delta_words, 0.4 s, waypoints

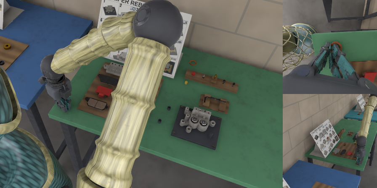R -260 948 672, 0 100 0, 63 0 78, 8. Base. Camera 971, 5 78 62, 100 -7 0

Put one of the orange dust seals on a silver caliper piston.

R right 44 up 58 near 7 ccw 1 close 8 B500500500
